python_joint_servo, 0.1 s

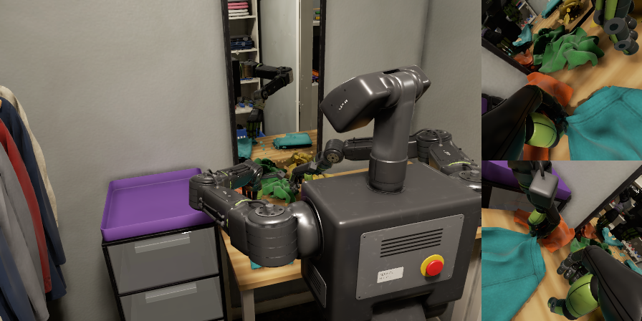R joints 89 30 -100 82 73 -40 27, 611 -62 922, 7 6 -100, 81 57 9, 40, tips 15 19 125, 21 74 125, 4 74 125, -13 75 122, -28 77 109. L joints 82 20 -98 61 67 -47 38, 663 92 858, -3 1 -100, -97 25 3, 0, tips 16 -47 120, 21 -60 126, 4 -57 124, -12 -54 122, -27 -56 109. Torso joints 412. Base. Camera -518 382 1580, 90 -18 -40, -22 -97 -6
right.servo_j([1.553, 0.522, -1.743, 1.434, 1.267, -0.695, 0.467])
right.gripper.move(0.040)
right.move_thumb(0.015, 0.019, 0.125)
right.move_index(0.021, 0.074, 0.125)
right.move_middle(0.004, 0.074, 0.125)
right.move_ring(-0.013, 0.075, 0.122)
right.move_little(-0.028, 0.077, 0.109)
left.servo_j([1.432, 0.343, -1.714, 1.064, 1.172, -0.814, 0.661])
left.gripper.move(0.000)
left.move_thumb(0.016, -0.047, 0.120)
left.move_index(0.021, -0.060, 0.126)
left.move_middle(0.004, -0.057, 0.124)
left.move_ring(-0.012, -0.054, 0.122)
left.move_little(-0.027, -0.056, 0.109)
torso.move(0.412)
base.move(0.000, 0.000, 0.000)

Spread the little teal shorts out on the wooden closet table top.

right.servo_j([1.553, 0.522, -1.743, 1.432, 1.268, -0.695, 0.466])
right.move_little(-0.028, 0.076, 0.109)
left.servo_j([1.478, 0.386, -1.697, 1.169, 1.158, -0.870, 0.706])
left.move_thumb(0.020, -0.069, 0.108)
left.move_index(0.020, -0.040, 0.118)
left.move_middle(0.004, -0.049, 0.121)
left.move_ring(-0.012, -0.053, 0.122)
